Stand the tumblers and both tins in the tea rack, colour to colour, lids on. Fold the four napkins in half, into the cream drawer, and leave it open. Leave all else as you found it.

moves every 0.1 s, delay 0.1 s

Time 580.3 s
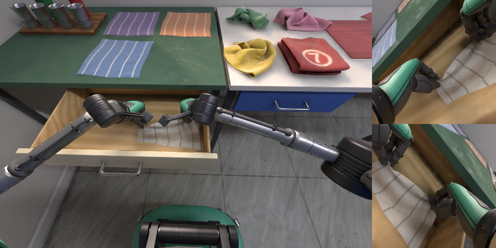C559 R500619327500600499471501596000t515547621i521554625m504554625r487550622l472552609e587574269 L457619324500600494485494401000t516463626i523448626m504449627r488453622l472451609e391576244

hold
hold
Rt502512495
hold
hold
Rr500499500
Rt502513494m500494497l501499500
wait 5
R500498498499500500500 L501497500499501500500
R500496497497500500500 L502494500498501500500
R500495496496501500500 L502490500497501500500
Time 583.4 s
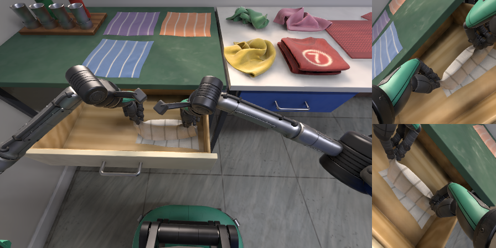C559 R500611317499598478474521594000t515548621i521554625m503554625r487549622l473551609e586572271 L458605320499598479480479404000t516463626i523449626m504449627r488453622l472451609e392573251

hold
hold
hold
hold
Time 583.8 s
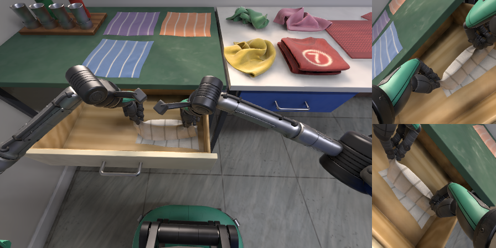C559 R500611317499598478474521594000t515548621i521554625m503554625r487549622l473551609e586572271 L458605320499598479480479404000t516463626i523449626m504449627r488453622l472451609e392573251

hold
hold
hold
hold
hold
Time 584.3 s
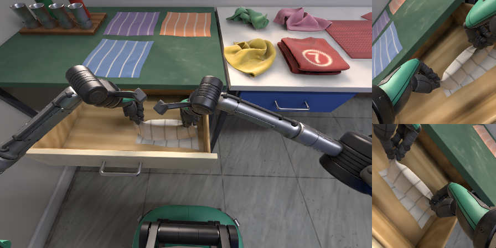C559 R500611317499598478474521594000t515548621i521554625m503554625r487549622l473551609e586572271 L458605320499598479480479404000t516463626i523449626m504449627r488453622l472451609e392573251

hold
hold
hold
hold
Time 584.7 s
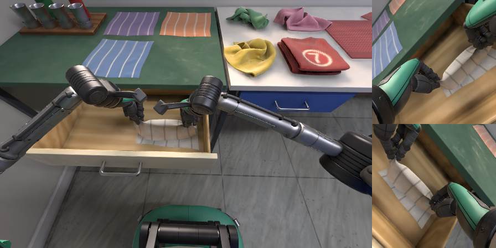C559 R500611317499598478474521594000t514548621i521554625m503554625r487549622l473551609e586572271 L458605320499598479480479404000t516463626i523449626m504449627r488453622l472451609e392573251

hold
hold
hold
hold
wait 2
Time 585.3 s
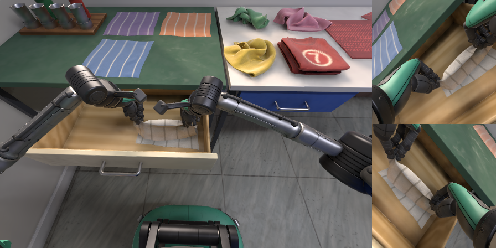C559 R500611317499598478474521594000t514548621i521554625m503554625r487549622l473551609e586572271 L458605320499598479480479404000t516463626i523449626m504449627r488453622l472451609e392573251

hold
hold
hold
hold
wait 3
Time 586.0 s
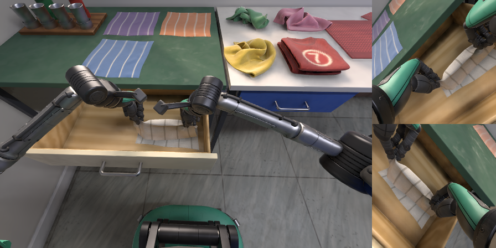C559 R500611317499598478474521594000t514548621i521554625m503554625r487549622l473551609e586572271 L458605320499598479480479404000t516463626i523449626m504449627r488453622l472451609e392573251

hold
hold
hold
hold
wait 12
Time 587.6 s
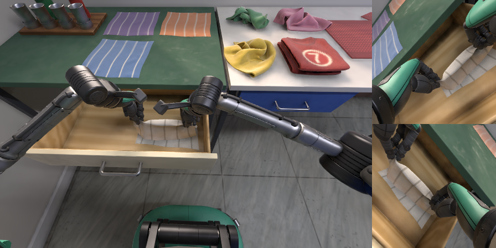C559 R500611317499598478474521594000t514548621i521554625m503554625r487549622l473551609e586572271 L458605320499598479480479404000t516463626i523449626m504449627r488453622l472451609e392573251

hold
hold
hold
hold
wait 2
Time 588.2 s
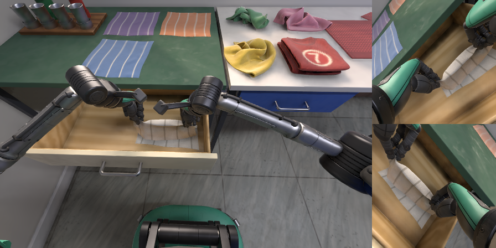C559 R500611317499598478474521594000t514548621i521554625m503553625r487549622l473551609e586572271 L458605320499598479480479404000t516463626i523449626m504449627r488453622l472451609e392573251

hold
hold
Rm501495498
hold
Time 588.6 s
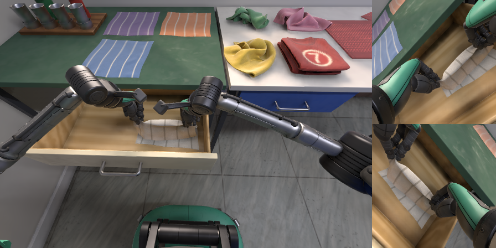C559 R500611317499598478474521594000t514548621i521554625m503553625r487549622l473551609e586572271 L458605320499598479480479404000t516463626i523449626m504449627r488453622l472451609e392573251

hold
hold
R500499499 L500499499499499500500
R500498499499500500500e500496503 L500498499498498499500
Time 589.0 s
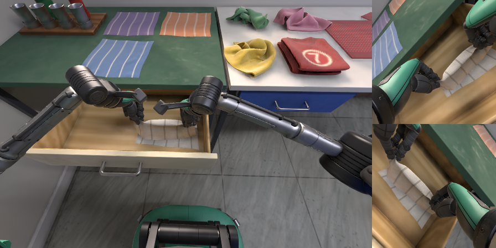C559 R500611317499598478474521594000t514548621i521554625m504553625r487549622l473551609e586572271 L458605320499598479480479404000t516463626i523449626m504449627r488453622l472451609e392573251

R500496499497500500500 L500497499497497499500
R500496499497500500500 L500496500497497499500
R500496498497500500500 L500496500497497499500
R500496498497500500500 L500495500497497499500
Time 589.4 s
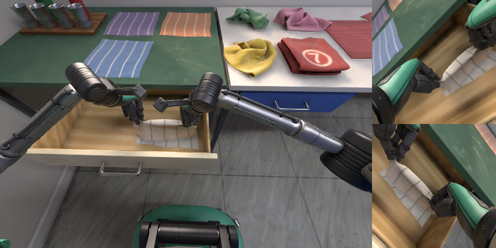C559 R500610316499597476474523594000t514548621i521554625m504553625r487549622l473551609e586571272 L458605320501597475483476404000t516463626i523449626m504449627r488453622l472451609e392573252

R500496499497500500500 L500496500496496499500
R500497499497500500500 L500496500496496499500
R500498498497500500500 L500497499497497499500
R500498496497500500500 L499497499497497499500
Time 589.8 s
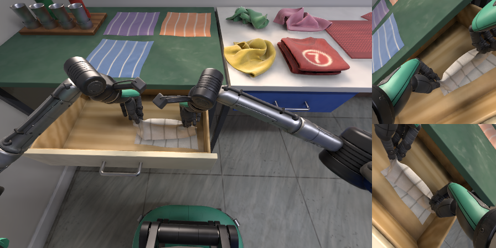C559 R500609315499596472474527593000t514548621i521554625m504553625r487549622l473551609e585570273 L458603320504596471487471405000t516463626i523449626m504449627r488453622l472451609e394574254

R499499494497500500500 L499499498497497499500
R499500493497500500500 L499500497497496499500
R499501492497500500500 L499500497497496499500
R499500492497500500500 L499500497496496499500
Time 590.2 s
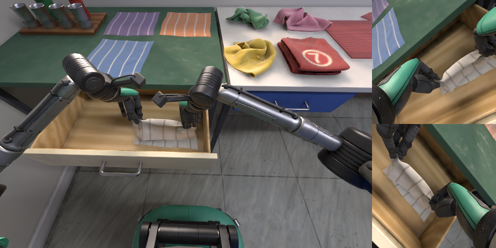C559 R500609313499594467474531591000t514548621i521554625m504553625r487549622l473551609e585571273 L458603319507594467492467406000t516463626i523449626m504449627r488453622l472451609e394574254

R499500492497500500500 L499500497496496499500
R499500493497500500500 L500500497497497499500
R499501494497500500500 L500500498498498500500
R499501495 L500500499498498500500
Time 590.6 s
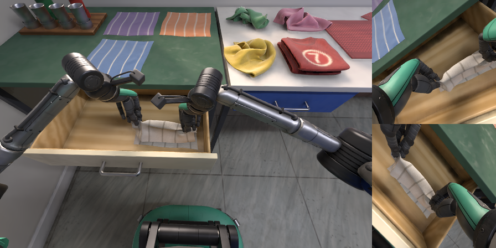C559 R500609310499593464474535590000t514548621i521554625m504553625r487549622l473551609e585571273 L457603317510592463496463407000t516463626i523449626m504449627r488453622l472451609e394574254

hold
R500500499499500500500
hold
hold
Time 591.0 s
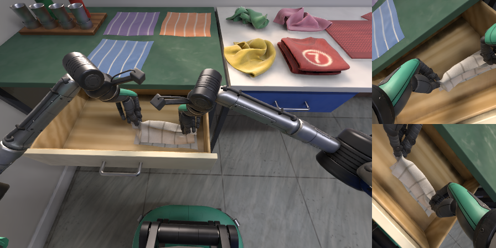C559 R499609309499592462474536589000t514548621i521554625m504553625r487549622l473551609e584571272 L457603317510592462497462408000t516463626i523449626m504449627r488453622l472451609e395574254

hold
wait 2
L500499497502497500500
L499498495504493499500
L499498493505491499500
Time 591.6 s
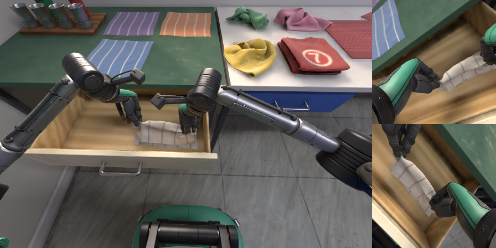C559 R499609309499592462474537589000t514548621i521554625m504553625r487549622l473551609e584571272 L457603317511592463500463407000t516463626i523449626m504449627r488453622l472451609e395574254

L499498493505490500500
L499497493506490500500
L499496493506490500500e492496489
L498497492505491500500e492496489
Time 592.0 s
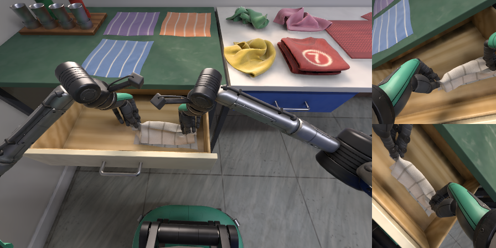C559 R499609309499592462474537589000t514548621i521554625m504553625r487549622l473551609e584571273 L457602314517595473512471405000t516463626i523449626m504449627r488453622l472451609e392575249

L498498493504492500500
L499499496503495499500
hold
hold
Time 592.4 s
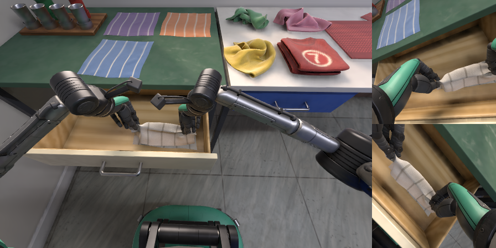C559 R499609309499592462474537589000t514549621i521554625m504553625r487549622l473551609e584571273 L457601313520596480521476405000t516463626i523449626m504449627r488453622l472451609e390574246

hold
hold
hold
hold
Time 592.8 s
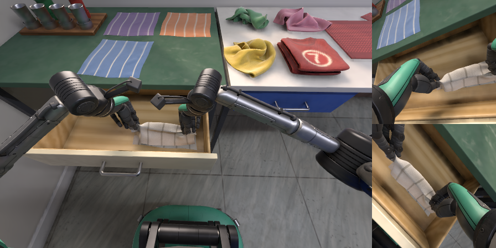C559 R499609309499592462474537589000t514549621i521554625m504553625r487549622l473551609e584571273 L457601313520596480521476405000t516463626i523449626m504449627r488453622l472451609e390574245

hold
hold
hold
hold
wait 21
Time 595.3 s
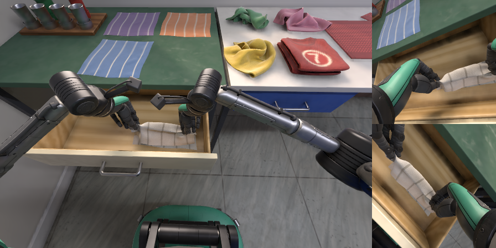C559 R499609309499592462474537589000t514549621i521554625m504553625r487549622l473551609e584571273 L457601313520596480521476405000t516463626i523449626m504449627r488453622l472451609e390574245

hold
hold
hold
hold
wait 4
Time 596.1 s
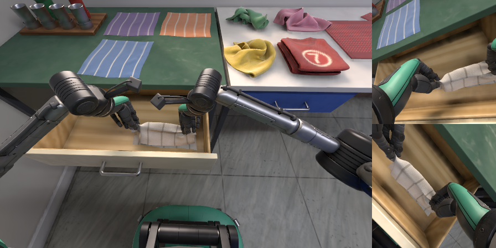C559 R499609309499592462474537589000t514549621i521553625m504553625r487549622l473551609e584571273 L457601313520596480521476405000t516463626i523449626m504449627r488453622l472451609e390574245

hold
hold
hold
hold
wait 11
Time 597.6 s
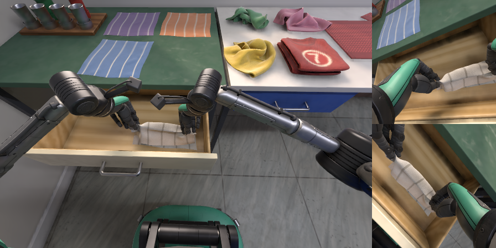C559 R499609309499592462474537589000t514549621i521553625m504553625r487549622l473551609e584571273 L457601313520596480521476405000t516463626i523449626m504449627r488453622l472451609e390574245

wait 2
L501500500496502500500
L501501500491505500500
L501502500488507500500
L501502500487508500500
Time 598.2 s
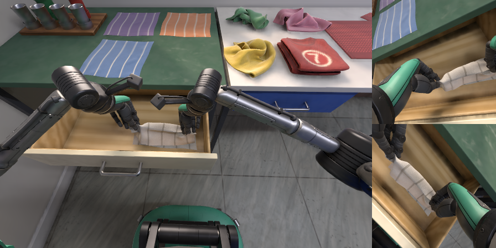C559 R499609309499592462474537589000t514549621i521553625m504553625r487549622l473551609e584571273 L457601313519594472517468407000t516463626i523449626m504449627r488453622l472451609e391574248

L501502500487508499500
L501502500487508499500
L501503500487508499500e505496516
L502503499488508500500e502491518
